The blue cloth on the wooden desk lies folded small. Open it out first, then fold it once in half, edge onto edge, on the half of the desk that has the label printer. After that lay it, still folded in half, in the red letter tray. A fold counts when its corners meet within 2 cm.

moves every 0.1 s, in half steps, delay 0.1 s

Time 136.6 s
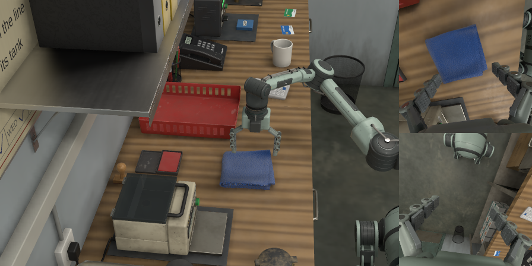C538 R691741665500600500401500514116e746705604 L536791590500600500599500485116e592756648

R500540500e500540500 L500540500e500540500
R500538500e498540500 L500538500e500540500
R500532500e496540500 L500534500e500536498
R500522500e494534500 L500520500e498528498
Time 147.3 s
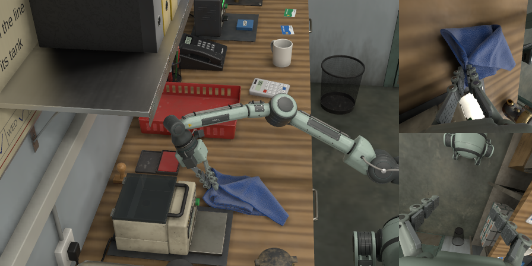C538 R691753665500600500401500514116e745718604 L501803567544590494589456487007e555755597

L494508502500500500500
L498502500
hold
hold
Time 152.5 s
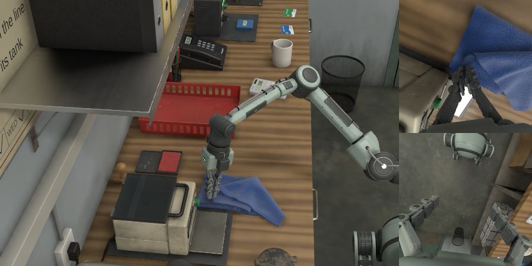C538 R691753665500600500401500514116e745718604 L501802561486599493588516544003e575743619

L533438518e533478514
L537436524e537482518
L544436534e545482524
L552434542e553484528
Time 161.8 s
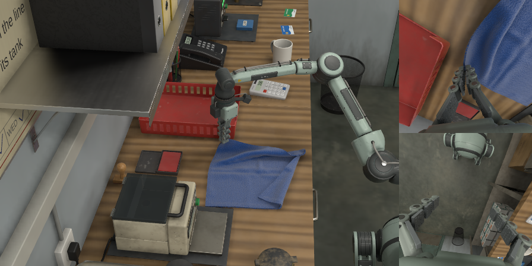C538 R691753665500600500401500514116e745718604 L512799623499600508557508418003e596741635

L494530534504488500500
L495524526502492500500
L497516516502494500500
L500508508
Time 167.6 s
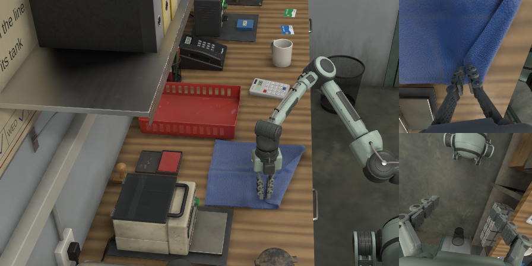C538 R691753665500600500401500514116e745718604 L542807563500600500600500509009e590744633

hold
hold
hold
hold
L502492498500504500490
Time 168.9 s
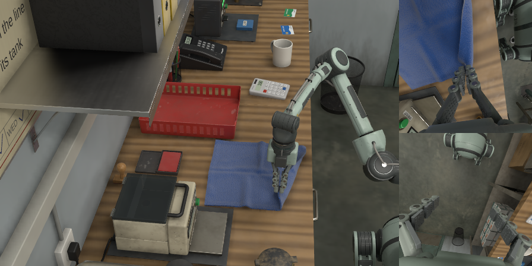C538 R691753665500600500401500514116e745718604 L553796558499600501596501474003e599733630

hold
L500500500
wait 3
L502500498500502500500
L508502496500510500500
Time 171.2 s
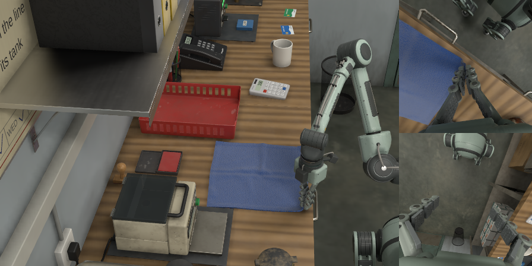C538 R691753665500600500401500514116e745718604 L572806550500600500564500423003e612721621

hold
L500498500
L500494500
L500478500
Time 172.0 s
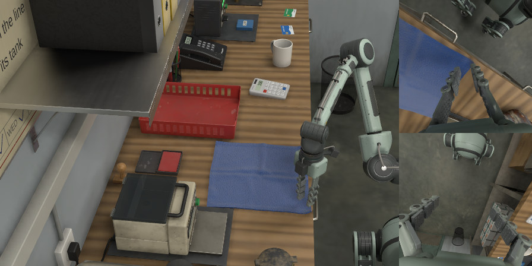C538 R691753665500600500401500514116e745718604 L570798550500600500559500419026e614720621

L436490503500560500507e463502486
L432496505500566500500e461502484
L434496503500566500508e461504486
L446496504500552500500e464508492
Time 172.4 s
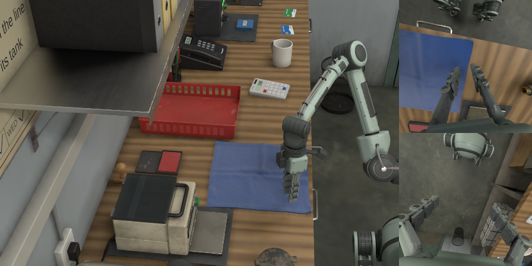C538 R691753665500600500401500514116e745718604 L557795550500600500519500402030e606721619

L462498502500536502500e470512499
L480500501500520502500e484508501
hold
hold
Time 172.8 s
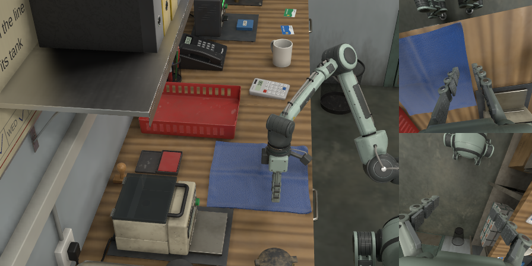C538 R691753665500600500401500514116e745718604 L548794551500600500489500401034e600723618

hold
L500518500
L500536500
L498542502
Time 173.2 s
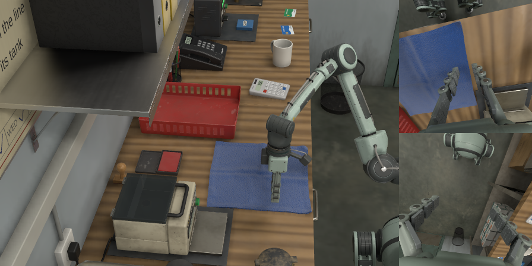C538 R691753665500600500401500514116e745718604 L548796551500600500489500401034e600723618

L498540502
L498542502
L498538502500500500492
L498524502
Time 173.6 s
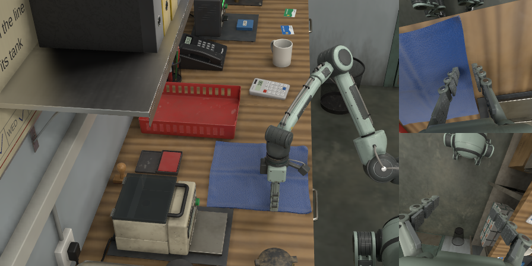C538 R691753665500600500401500514116e745718604 L548805551500600500489500401034e597725618

L498506500500500500483
L498502500
L496502502500500500475
L498502502
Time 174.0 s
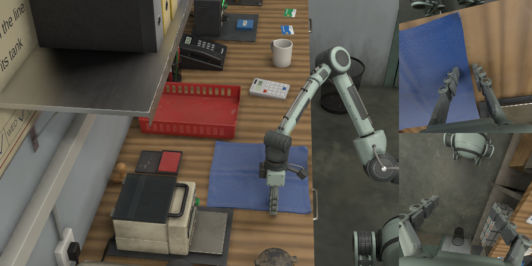C538 R691753665500600500401500514116e745718604 L547808551500600500489500401031e595725618

L498504500500500500490
L498502500500500500495
L498502500
L498502500500500500495
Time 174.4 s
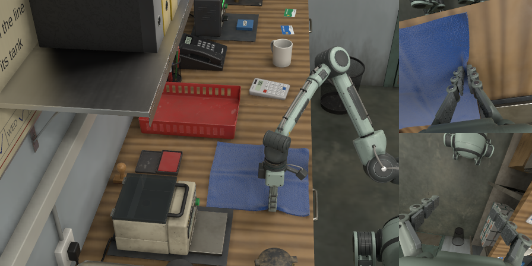C538 R691753665500600500401500514116e745718604 L547808551500600500489500401010e595725618

L498502500500500500495
L498502500
hold
hold
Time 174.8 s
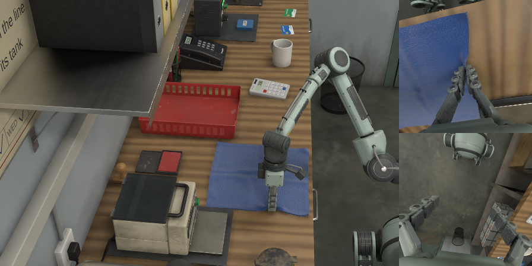C538 R691753665500600500401500514116e745718604 L547809552500600500489500401004e595725618

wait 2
L500492502
L502478506
L503462514
L503448522e532492511
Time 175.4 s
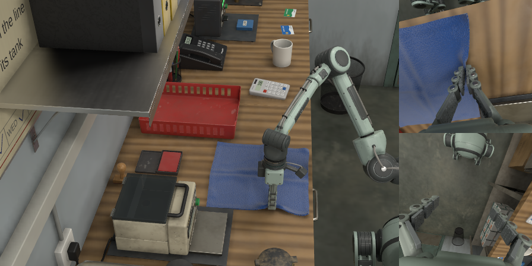C538 R691753665500600500401500514116e745718604 L547806552501600500489500401004e596725619

L505440532
L506438542500502500500
L509444556
L511450569500502500500
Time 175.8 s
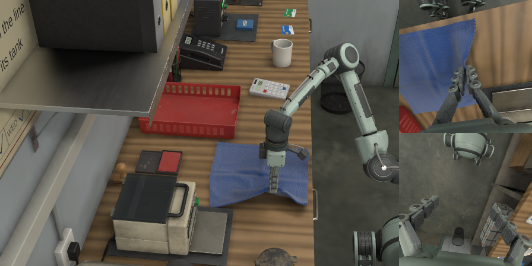C538 R691753665500600500401500514116e745718604 L548794559500600500488500401004e604725623

L510462577502504500500
L510470583
L512482585e549520532
L512490585500502500500e549522532
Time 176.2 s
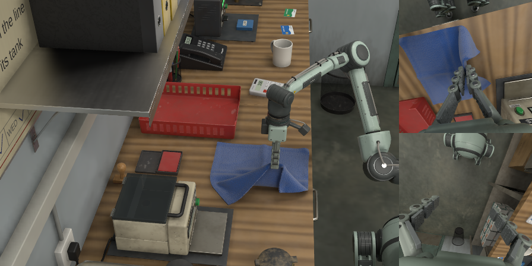C538 R691753665500600500401500514116e745718604 L550784576500600500486500401004e615729632

L512502587502504500500
L512512587
L510522581502502498500
L509530572
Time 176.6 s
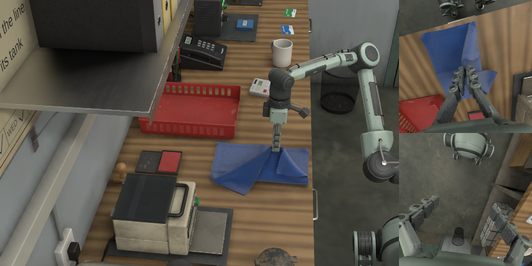C538 R691753665500600500401500514116e745718604 L553784595500600500485500401004e625735640

L509538560
L508540548
L504532534
L503522522e514508505
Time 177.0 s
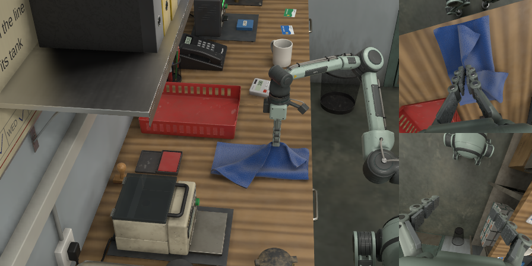C538 R691753665500600500401500514116e745718604 L555792609500600500484500401004e631743646

L502510510
hold
hold
hold
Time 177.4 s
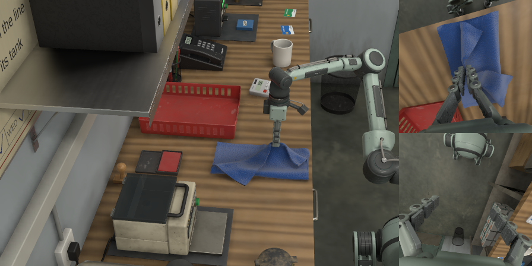C538 R691753665500600500401500514116e745718604 L556795612500600500484500401004e632745646

hold
hold
hold
L502508506
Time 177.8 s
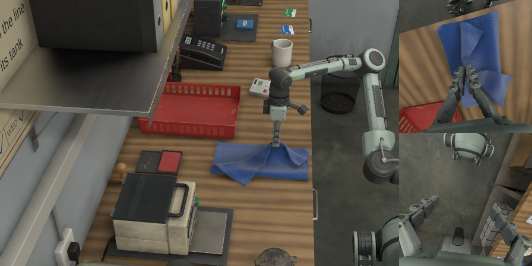C538 R691753665500600500401500514116e745718604 L556795612500600500484500401004e632744646

L503516512
L503526518
L503530522
L503532522
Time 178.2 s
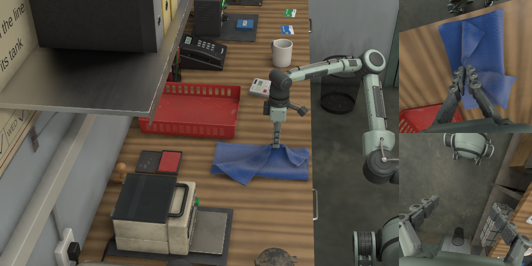C538 R691753665500600500401500514116e745718604 L556798614500600500484500401004e633747648

L503530518
L503524512
L502516506
L500510502
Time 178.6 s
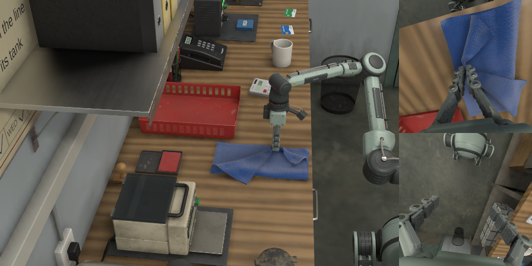C538 R691753665500600500401500514116e745718604 L557805618500600500484500401004e635751650

hold
L500500500
hold
L500498500500500500520
hold
L500498500
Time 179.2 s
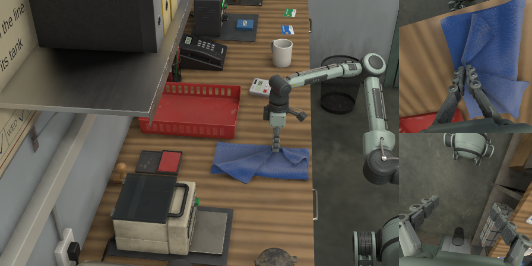C538 R691753665500600500401500514116e745718604 L557806618500600500484500401004e635751650

hold
L500498500
L500496500
L500494502
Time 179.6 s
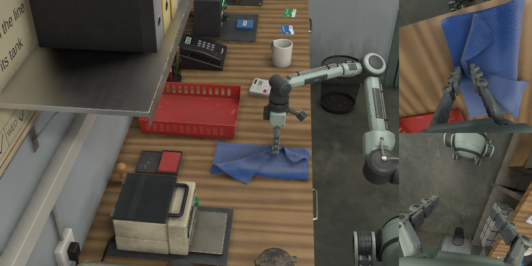C538 R691753665500600500401500514116e745718604 L557806618500600500484500401025e635751650

L500480502
L498464498
L487454481500496500500
L470454461500488500505
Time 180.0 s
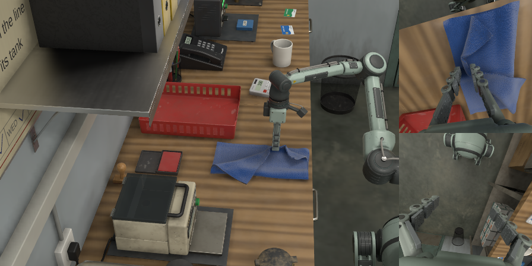C538 R691753665500600500401500514116e745718604 L557801618500600500484500401024e635750649

L453466440500482500500
L443480425500478500507e423468476
L440494419500476500500
L440506417500476500509
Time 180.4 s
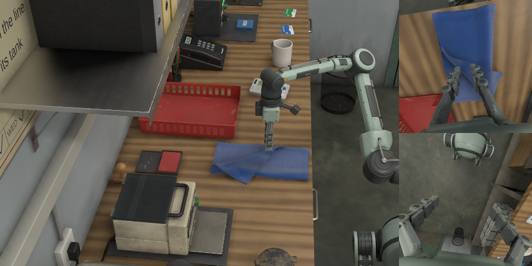C538 R691753665500600500401500514116e745718604 L547793606500600500497500400025e622743645

L438516417498476502500
L440518421498476502500
L453516436500480502500
L466512454500486502500
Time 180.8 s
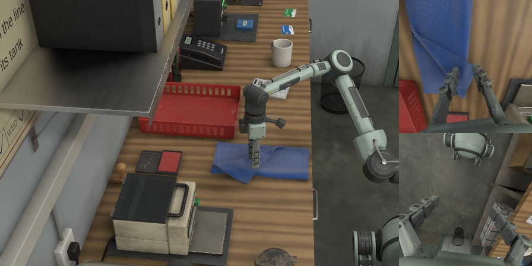C538 R691753665500600500401500514116e746718604 L534796588501600500515500401034e602741638

L481506477498492502500
hold
hold
hold
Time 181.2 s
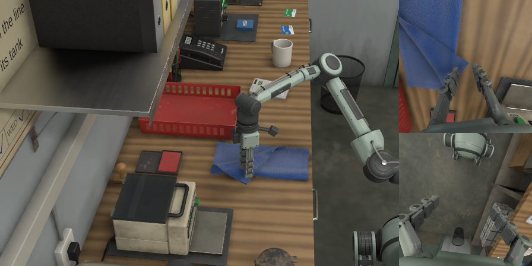C538 R691753665500600500401500514116e745718604 L529797582500600500522500402034e595742635

L500520498e502498498
L500542496e498506502
L498550496
L498546498500500500492
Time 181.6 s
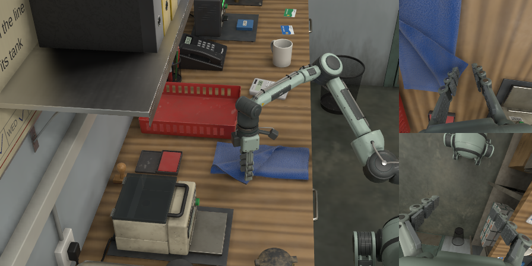C538 R691753665500600500401500514116e745718604 L529802581500600500522500402034e595742635

L500528500
L500508502500500500483
hold
L498502502500500500478
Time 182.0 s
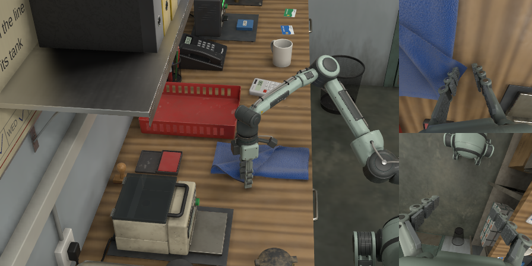C538 R691753665500600500401500514116e745718604 L529808581500600500522500402031e593744636

hold
L500502502500500500495
L500502502500500500495
L500502502
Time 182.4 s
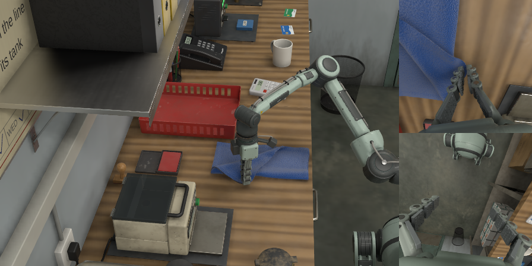C538 R691753665500600500401500514116e745718604 L529808581500600500522500402004e593744636

L500500502
L500500504
hold
hold
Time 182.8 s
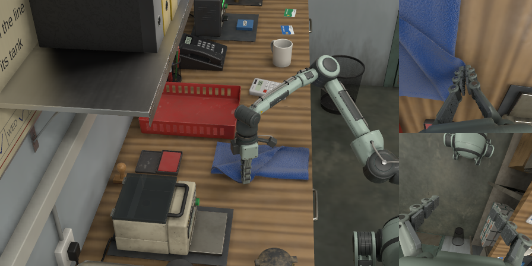C538 R691753665500600500401500514116e745718604 L529808582500600500522500402002e594744636

hold
L498494502
L496484506500498500500
L493470514500494500500
L493460524500490500500
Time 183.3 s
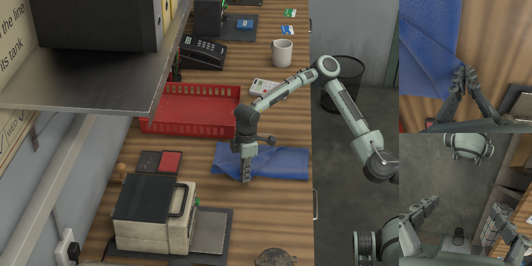C538 R691753665500600500401500514116e745718604 L528807583500600500523500403002e594744637

L488454536500484500500
L482452545500480500500
L477458557500474500500
L475466567502468500500e502510508
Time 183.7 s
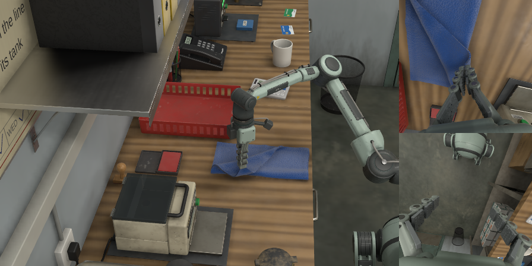C538 R691753665500600500401500514116e745718604 L525797590500600500533500406002e595745638

L471480573502466500500e500512508
L471492575500464500500
L471506575502464500500
L473516571502464500500
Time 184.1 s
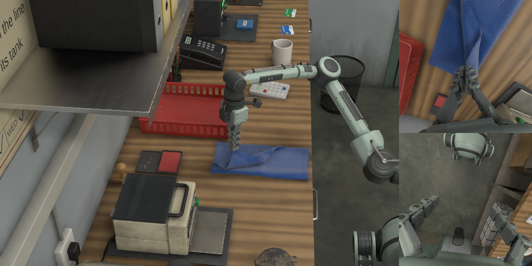C538 R691753665500600500401500514116e745718604 L519792606500600499556499417001e595749640

L475524561502470500500
L480528551502478502500
L486524535502486502500
L491516522502492500500
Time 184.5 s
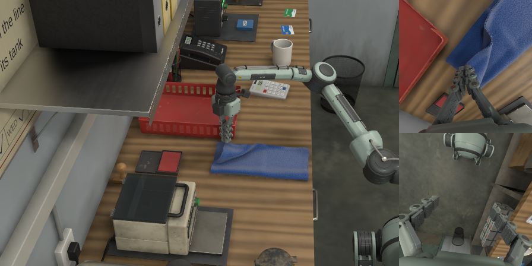C538 R691753665500600500401500514116e745718604 L514796620500600500574499432001e593755643

L496508510
hold
hold
hold
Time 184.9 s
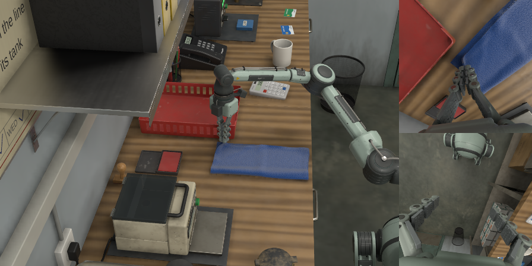C538 R691753665500600500401500514116e745718604 L513799623500600500576500435001e593757643

hold
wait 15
L496506508500498500500
L493514516500496500500
L491524520498494500500e500510504
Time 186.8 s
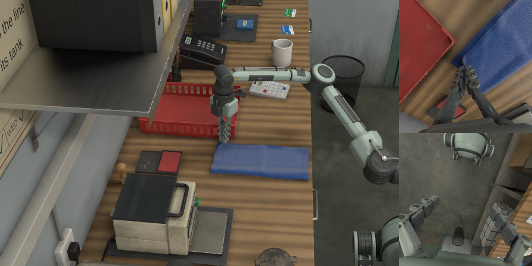C538 R691753665500600500401500514116e745718604 L513799623500600501576500435001e593757643

L489530522
L491526518500498500500
L495520512
L500510506
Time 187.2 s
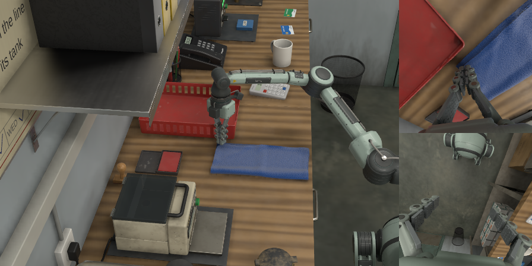C538 R691753665500600500401500514116e745718604 L511805628501600500578499438001e592760644

hold
hold
L500492500500490500500
L500484502500478500500
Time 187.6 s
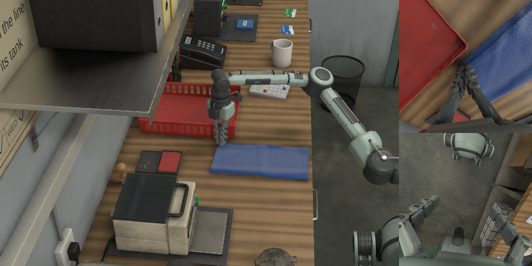C538 R691753665500600500401500514116e745718604 L510806628500600500578500438001e592761645

L500480506500466500500
L500484510500458500500
L501498512500462500500
L501514512500470500500
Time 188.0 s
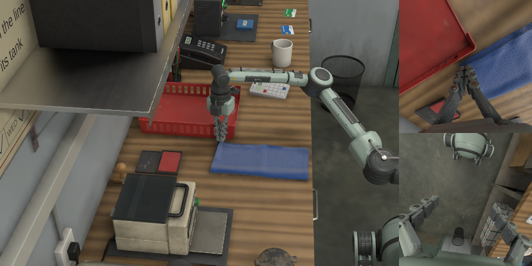C538 R691753665500600500401500514116e745718604 L510802630500600500591499458001e592761644

L502520508500482500500e508508506
L502516504500492502500
hold
L500502500
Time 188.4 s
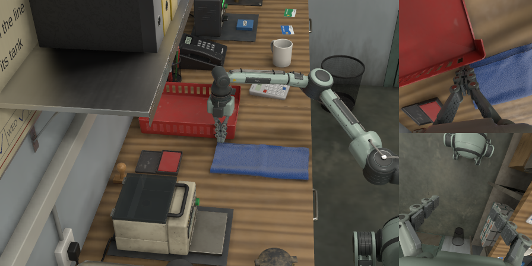C538 R691753665500600500401500514116e745718604 L511806631500600500596500473000e593763646

L500500500
L500494498500498500500
L500486496500498500509
L498476490500496500500e496478490
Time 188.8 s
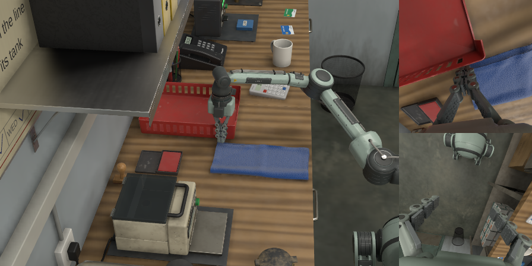C538 R691753665500600500401500514116e745718604 L511805631500600500597500474000e593763646

L497468480500494500519e497460482
L496468466500492500500e491464480
L492476452500490500530e485476481
L493484444500490500500
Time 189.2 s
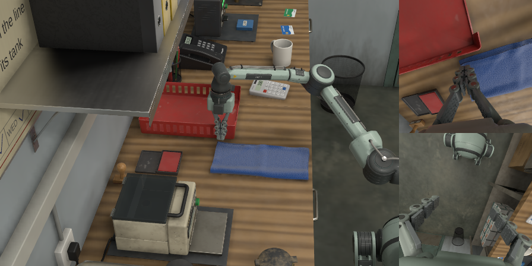C538 R691753665500600500401500514116e745718604 L510799627500600500598500478004e592756643

L493488442500492500519
L494490452500494500500
L495494468500496500500
L499498482
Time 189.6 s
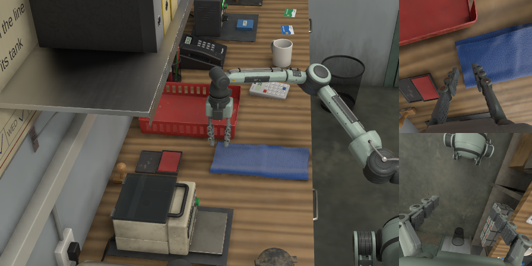C538 R691753665500600500401500515116e745718604 L509796615500600500599500484034e588754639

hold
hold
hold
L500508506
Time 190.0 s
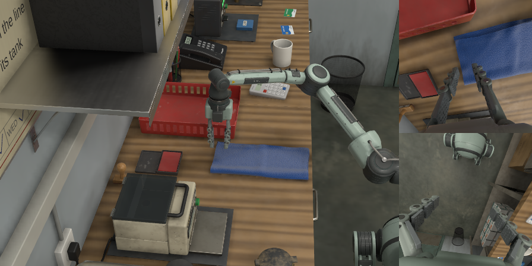C538 R691753665500600500401500514116e745718604 L508796612500600500599500485034e587754639

L499516512
L499526516
L499536518
L499538514
